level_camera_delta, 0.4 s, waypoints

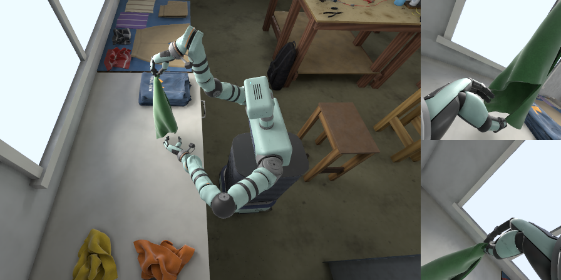R -176 597 682, -26 97 -2, -96 -26 -7, 0, tips 10 38 103, 18 48 104, 3 39 103. L -136 955 602, -7 27 96, 100 0 7, 44, tips 13 -11 105, 17 -68 106, 3 -68 106. Base. Camera 1932, 5 85 53, 100 -6 0

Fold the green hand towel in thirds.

R500500500t508531480i499481490m501494496 L498506516482499499501t500500500i500500500m500500500 B500500500
